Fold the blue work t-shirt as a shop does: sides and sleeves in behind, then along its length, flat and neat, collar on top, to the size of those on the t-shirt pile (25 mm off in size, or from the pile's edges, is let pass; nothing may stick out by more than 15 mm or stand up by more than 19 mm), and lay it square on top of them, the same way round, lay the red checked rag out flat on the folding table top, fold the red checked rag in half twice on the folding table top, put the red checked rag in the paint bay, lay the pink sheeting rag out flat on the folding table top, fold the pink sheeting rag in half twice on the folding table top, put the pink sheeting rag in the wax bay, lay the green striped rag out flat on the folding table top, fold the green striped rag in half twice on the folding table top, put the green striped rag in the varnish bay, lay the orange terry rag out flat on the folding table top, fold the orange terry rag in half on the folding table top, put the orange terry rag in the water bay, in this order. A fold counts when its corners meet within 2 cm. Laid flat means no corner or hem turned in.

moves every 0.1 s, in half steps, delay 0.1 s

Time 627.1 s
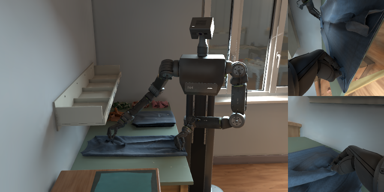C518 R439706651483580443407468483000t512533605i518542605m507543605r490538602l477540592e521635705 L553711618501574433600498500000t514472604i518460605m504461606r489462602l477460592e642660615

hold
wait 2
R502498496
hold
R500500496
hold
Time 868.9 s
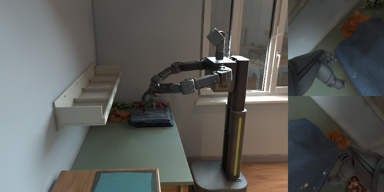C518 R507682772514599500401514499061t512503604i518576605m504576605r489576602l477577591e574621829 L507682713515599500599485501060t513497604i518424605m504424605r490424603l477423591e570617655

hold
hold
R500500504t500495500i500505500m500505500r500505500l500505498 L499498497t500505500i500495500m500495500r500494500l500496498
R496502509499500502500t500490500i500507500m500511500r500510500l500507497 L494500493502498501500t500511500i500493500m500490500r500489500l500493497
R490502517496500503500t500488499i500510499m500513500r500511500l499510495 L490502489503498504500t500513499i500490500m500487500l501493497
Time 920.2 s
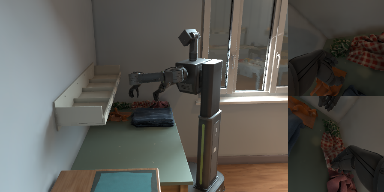C518 R526693810501600500417501556000t513540604i519544606m504539606r490539603l477540592e606642842 L477677796511599491577486438040t512487604i517435605m504435605r490433602l477432592e481615711

R500500491 B502500496
R501498494
hold
hold
hold
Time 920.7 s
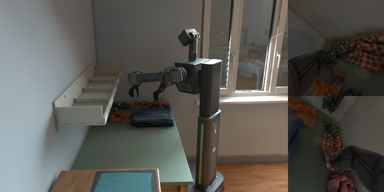C518 R526693810501600500417501556000t514540605i519544606m504539606r490539603l477540592e606642842 L477677798511599491576486437040t512487604i517435605m504435605r490433602l477432592e481615712

hold
hold
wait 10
Lt500499500
R504500497 L500502500500504500500t500498500i500502500m500502500r500505500l500505500
R506500496e494490504 L501506503502508501500t501491499i500504500
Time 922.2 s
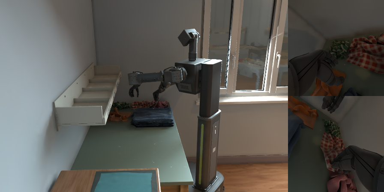C518 R526693810501600500417501556000t514540604i519544606m504539606r490539603l477540592e606642842 L477677798511599491576486437039t512487604i517435605m504435605r490434602l477433592e481615712

R510502493498502499500e493486506 L500512504502512501500t500498500i500502500r500502500l500501500
R512502493499504497500e492484507 L499516506504518502500t500496500i500502500m500502500r500502500l500502500
R516502490497504496500e493484506 L498522510505524503500t501484497i500509499m500506499l500501500
R516502490497504496500e494486504 L499526513505530503500t500499500i500501500m500501500
R518504489497504496500e493484506 L498528514505532503500t501488497i500507499m500504499
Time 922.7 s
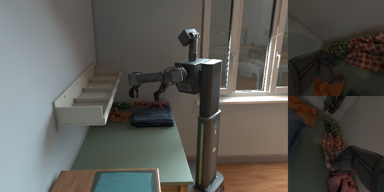C518 R528694809502600499418502557000t514540604i519544606m504539606r490539603l477540592e605639844 L476680800509599492568488428022t513475603i517442605m504440605r490439602l477437592e481617712

R517504488497506496500e490482507 L500530515505534503500t499508502i500497501m500499501
R517504488497506496500e488478507 L500530513507532503500
R517502488497504496500e486476507 L500528513507534503500t499509502
R518502489497504496500e488474507 L499528513507532503500
R519504487497504496500e488476507 L499528513505534503500
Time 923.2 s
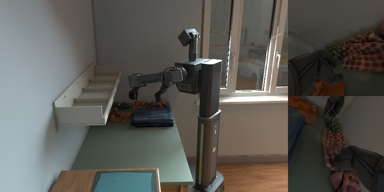C518 R531695806505600497420506560000t514540604i519544606m504539606r490539603l477540592e603635845 L475687803505600494547493412029t512481605i517440606m504439606r490439602l477437592e481620712

R519504487497506496500e487478505 L498528514505532503500
R518504489497506496500e487478505 L498528514506532505500
R520506490497506496500e489480504 L498528514506532505500
R520506490497504496500e489480504 L499528513507532503500
R518504489497504496500e490484502 L499526513505530503500
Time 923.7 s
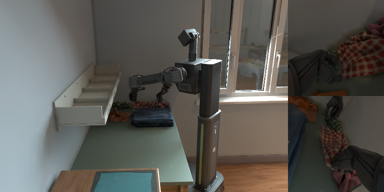C518 R535696804506600494423509563000t514540604i519544606m504539606r490539603l477540592e600631846 L475693807501600497526497403030t512482605i517440606m504439606r490439602l477437592e483623714

R516502490497504496500e488484501 L499522511505526503500
R511502492e488486501 L498516508504520502500
R507502494499502497500e488486501 L497512505504516502500
Re491490500
R504500497
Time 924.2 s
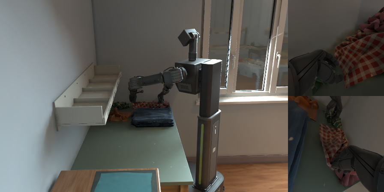C518 R537697803508599493424511564000t514540604i519544606m504539606r490539603l477540592e598628846 L474697809500600499512499401030t512482605i517440606m504439606r490439602l477437592e484626716

hold
hold
hold
L502502496
L499506493500502500500
L497510488500506500500
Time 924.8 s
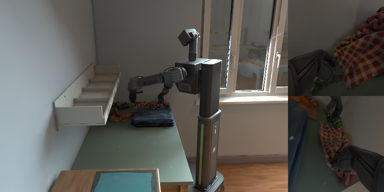C518 R537697803509599493424511565000t514540604i519544606m504539606r490539603l477540592e598628846 L474698809500600500510500401030t512482605i517440606m504439606r490439602l477437592e484626716

L494514484500508500500
L493520481500510500500
L491526481500510500500
L491532481500510500500
L493534481
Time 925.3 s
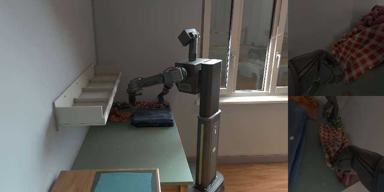C518 R537697803509599493424511565000t514540604i519544606m504539606r490539603l477540592e598628846 L472702806500600500504500400030t512482605i517440606m504439606r490439602l477437592e484629714

L498538486
L500538491
L503536495
L503530495
L504524497
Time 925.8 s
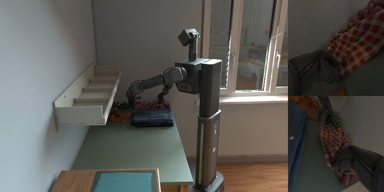C518 R537697803509599493424511565000t514540604i519544606m504539606r490539603l477540592e598628846 L471711804500600500502500400030t512482605i517440606m504439606r490439602l477437592e486634715

L504516497
hold
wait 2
L501500498
hold
hold
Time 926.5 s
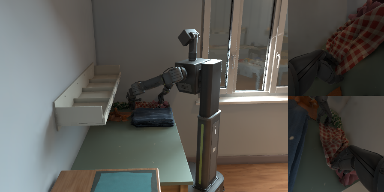C518 R537697803509599493424511565000t514540604i519544606m504539606r490539603l477540592e598628846 L471712804500600500502500400030t512482605i517440606m504439606r490439602l477437592e487636715

L503498499
hold
Li501500500
L503502499
L503504499
hold
L504504497
Li500499500
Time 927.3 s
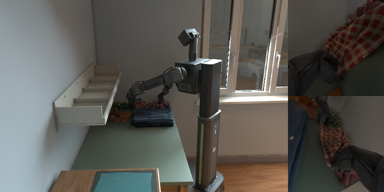C518 R538697803509599493424511565000t514540604i519544606m504539606r490539603l477540592e598628846 L472713804500600500503500400030t512482605i518440605m504439606r490439602l477437592e487636715

hold
Li500498500
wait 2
Lt500494500i500503501m500506500r500505500l500505500
hold
Lt500494499i500504500m500506499r500505500l500505500
Lt500495500i500507500m500506500r500505500l500505500
Lt500496500m500506500r500505500l500505500
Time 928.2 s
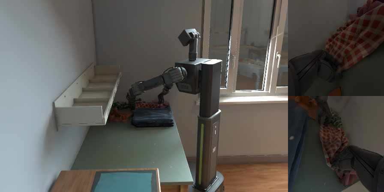C518 R538697803508599493424511565000t514540604i519544606m504539606r490539603l477540592e598628846 L472713804500600500503500400019t512476604i518442606m504446605r490445602l477443592e487636715

L502504496i500506500r500505500l500506500
Lt500495500i500508500m500506500r500505500l500506500
Lt500495500i500508500m500506500r500505500l500506500
Lt500495500i500508499m500506500r500505500l501506500
Lt500494500i500509499m500506500r500505500l501506500
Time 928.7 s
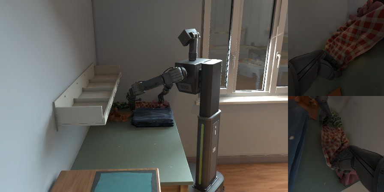C518 R538697803508599493424511565000t514540604i519544606m504539606r490539603l477540592e598628846 L472713804500600500503500400003t512470605i518452606m504456606r490453602l477453592e487636715

L502504496t500494500i500508499m500506500r500505500l500506500
Lt500493499i500508498m500506499r500506500l500506500
Lt501489497m500503499r500506500
Lt503475490i498514494m500506496
Lt505464481i497520491m501510494
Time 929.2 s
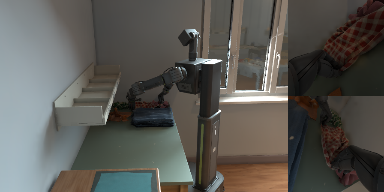C518 R538697803508599493424511565000t514540604i519544606m504539606r490539603l477540592e598628846 L472713804500600500503500400000t511468605i515456606m503459606r489461603l477460592e487636715

Lt506461478i498523489m501511494
L502502496
hold
hold
hold
L502504496
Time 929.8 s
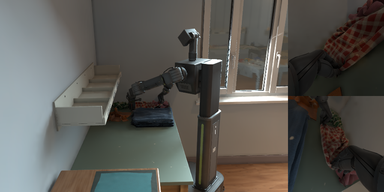C518 R538697803508599493424511565000t514540604i519544606m504539606r490539603l477540592e598628846 L472713804500600500503500400000t512468605i518457606m504459606r490461602l477460592e487636715

hold
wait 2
L502498496
L503492495
L503480493499502502500
L503470493m500512493
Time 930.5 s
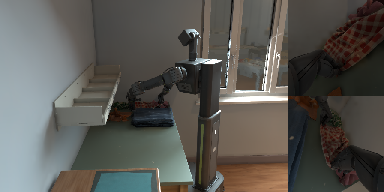C518 R537697803509599493424511565000t514540604i519544606m504539606r490539603l477540592e598628846 L472712803500600500502500400000t512468605i518457606m504458606r490461602l477460592e486635715

L506458492
L506452492
L504452491
L504456491
L502466492
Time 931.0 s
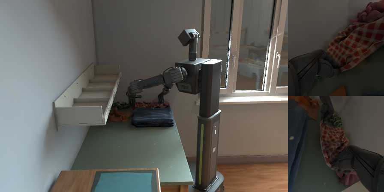C518 R537697803509599493424511565000t514540604i519544606m504539606r490539603l477540592e598628846 L472703802499600500502500400000t512467605i518457606m504459606r490461602l477460592e484630711

L503476493
hold
L504492497
L503496499
hold
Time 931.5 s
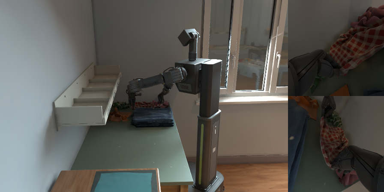C518 R537697803509599493424511565000t514540604i519544606m504539606r490539603l477540592e598628846 L472700801499600500502500400000t512467605i518457606m504459606r490461602l477460592e483629709

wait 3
R501498498 L503496499
R501490498e500490500 L503490499e499488506
R503478499e500478500 L501478498e499476506
R503464499e500464500 L501464498e500462504
R503452499e500454500 L504452497e500454504
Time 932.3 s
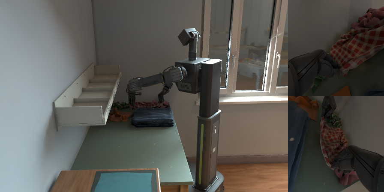C518 R537693803509599493424511565000t514540604i519544606m504539606r490539603l477540592e598625846 L472696801499600500502500400000t512467605i518457606m504459606r490461602l477460592e483625709

R501440498e500446500 L504438497e499446502
R501432498e501440503 L503430499e499440502
R501434498e499440502 L503434499e499442502
R503444499e500444500 L503442499e500448504
R503444499e500446500 L503444499e501448503
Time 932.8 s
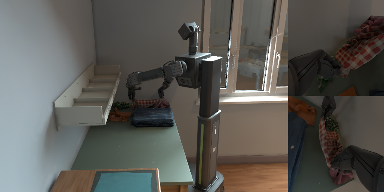C518 R537680803508599493424511565000t514540604i519544606m504539606r490539603l477540592e598613846 L472683801499600500502500400000t512467605i518457606m504459606r490461602l477460592e482613709

R503446499e500446500 L503446499e503450504
R501444498e500444500 L503444499e502448505
R501444498e500444500 L503444499e502446505
R501442498e500444500 L501442498e500444504
R501442498e500444500 L501442498e501446503
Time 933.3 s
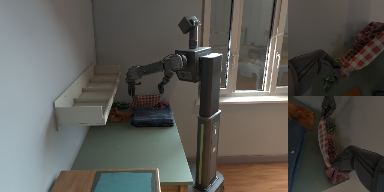C518 R537670803509599493424511565000t514540604i519544606m504539606r490539603l477540592e598602846 L472673801499600500502500400000t512467605i518457606m504459606r490461602l477460592e482602709

R503444499e500444500 L504442497e501446503
R503442499e500442500 L504440497e501446503
R503444499e500442500 L504442497e502446505
R501442498e500442500 L503440499e502444505
R501440498e500440500 L503440499e502442505
